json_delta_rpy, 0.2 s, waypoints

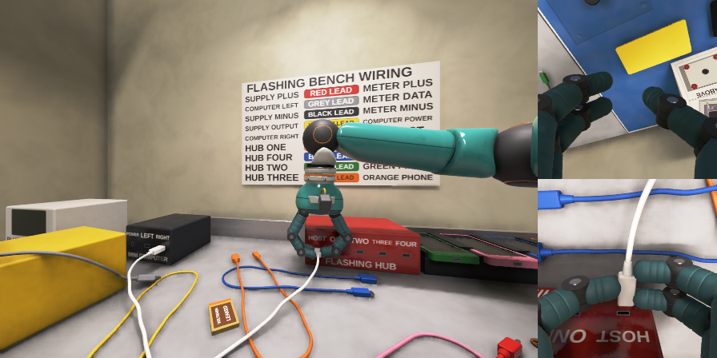R 463 -274 36, 2 2 -100, 51 86 3, 8, tips 0 -13 129, 12 12 130, -12 11 130. L 336 436 235, 19 9 -98, -45 90 0, 24, tips 0 21 146, 12 -20 147, -12 -20 147. Base. Head -25 0. Camera 181 -38 190, 91 -42 0, -42 -91 0

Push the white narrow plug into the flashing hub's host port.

{"right": {"position": {"x": 1.3, "y": -1.2, "z": 0.0}, "grip": 0.00, "thumb": {"thumb_x": 0.0, "thumb_y": 6.2, "thumb_z": -3.2}, "index": {"index_x": 0.0, "index_y": -6.9, "index_z": -3.9}, "middle": {"middle_x": 0.0, "middle_y": -5.8, "middle_z": -2.9}}, "left": {"position": {"x": -0.1, "y": -0.1, "z": 0.1}, "thumb": {"thumb_x": 0.0, "thumb_y": 0.3, "thumb_z": 0.1}, "index": {"index_x": 0.0, "index_y": 0.6, "index_z": -0.5}, "middle": {"middle_x": 0.0, "middle_y": 0.1, "middle_z": 0.1}}, "base": {"forward": 0.0, "left": -0.1, "turn_left": 0.0}}
